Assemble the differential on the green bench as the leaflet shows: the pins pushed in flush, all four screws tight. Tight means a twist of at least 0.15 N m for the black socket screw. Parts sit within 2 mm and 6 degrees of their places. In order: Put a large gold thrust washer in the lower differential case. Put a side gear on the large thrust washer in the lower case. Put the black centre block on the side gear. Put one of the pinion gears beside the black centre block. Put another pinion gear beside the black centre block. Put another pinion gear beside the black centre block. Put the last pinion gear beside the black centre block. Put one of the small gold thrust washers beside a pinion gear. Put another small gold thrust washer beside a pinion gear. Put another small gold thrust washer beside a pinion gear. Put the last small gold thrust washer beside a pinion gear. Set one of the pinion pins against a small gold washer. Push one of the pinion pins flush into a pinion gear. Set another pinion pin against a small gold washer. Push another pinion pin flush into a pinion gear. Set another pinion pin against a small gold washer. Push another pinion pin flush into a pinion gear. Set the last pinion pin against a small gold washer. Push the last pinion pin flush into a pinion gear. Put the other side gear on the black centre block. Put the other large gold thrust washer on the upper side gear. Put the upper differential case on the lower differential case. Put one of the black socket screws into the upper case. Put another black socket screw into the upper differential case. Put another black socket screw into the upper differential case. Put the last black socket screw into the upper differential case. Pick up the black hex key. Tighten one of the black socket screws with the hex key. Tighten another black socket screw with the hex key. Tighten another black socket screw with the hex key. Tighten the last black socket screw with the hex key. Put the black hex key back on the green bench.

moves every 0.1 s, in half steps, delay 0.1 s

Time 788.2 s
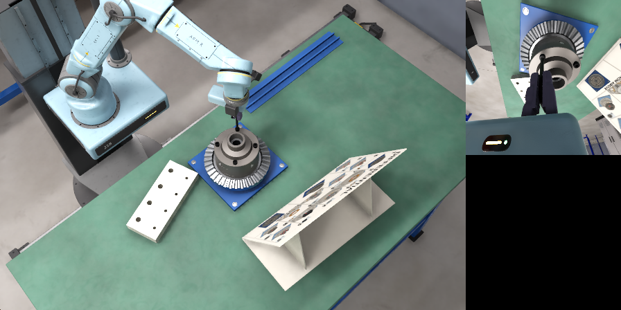C560 R487817459500600500598500479005e419738495

R498500502500406500500
R498500502500402500500
R498500502500404500500
R496500502498412500500
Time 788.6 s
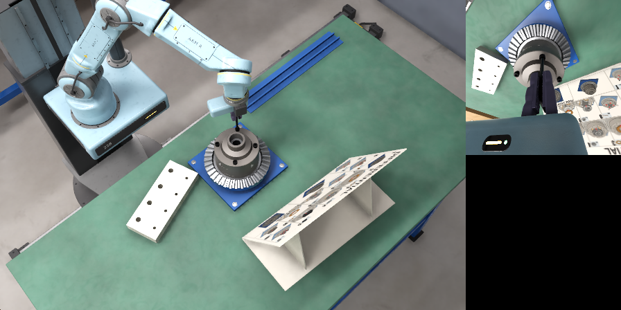C560 R487817459500600501587500549005e417738491

R498500502498422500500
R500500500500440500500
R500498500500460500500
R500500500500480500500
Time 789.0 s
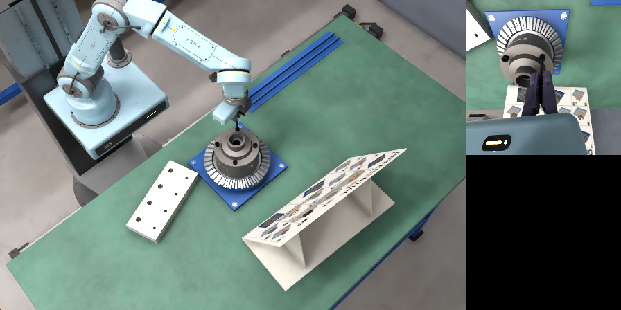C560 R486817460500600500555500583005e416737489

R500500500
hold
R500500500500500500500
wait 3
R500502500
hold
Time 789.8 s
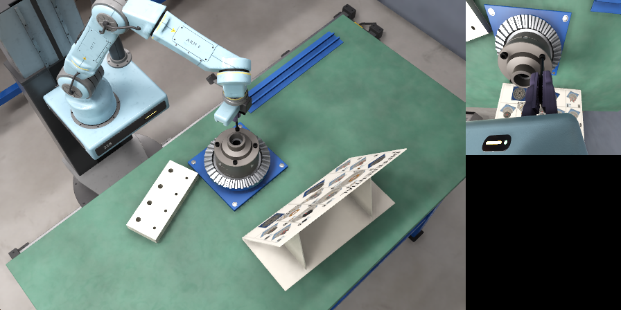C560 R486817460500600500553500585005e416737489

R500504500
R500504500
hold
R500502500
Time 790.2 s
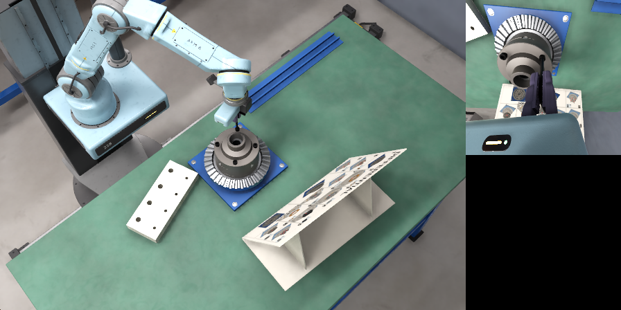C560 R486817460500600500553500585005e416738489

hold
R500504502
R500504502
R500504500
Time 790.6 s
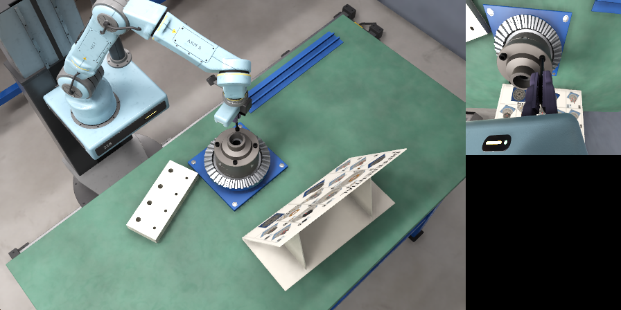C560 R486818460500600500553500585005e416738489

R500504500
R500504500
R500504500
R500504500
R500500500
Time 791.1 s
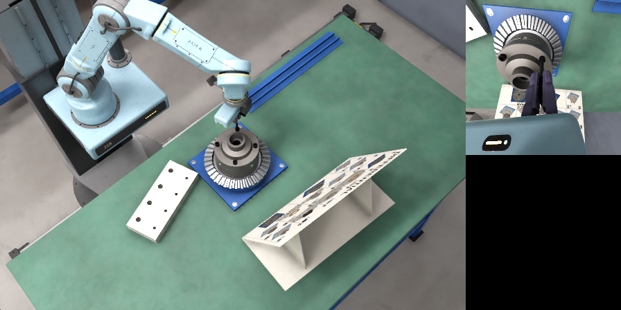C560 R486819460500600500553500585005e416738488

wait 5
R500500500500502500500
R500502500500524500500
R502504500500550500500
R502504500500562500500
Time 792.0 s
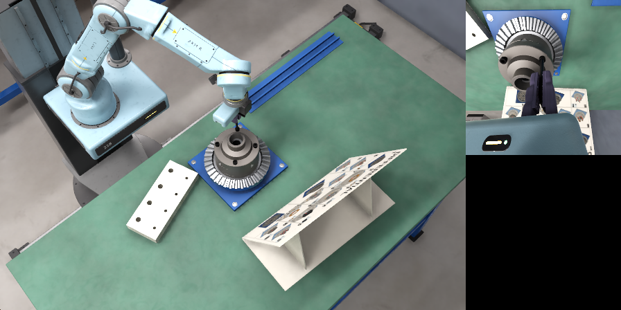C560 R486819460500600500564500577005e416738489

R502504500502566500500
R502504500502566500500
R502506500500566500500
R502504500500566500500
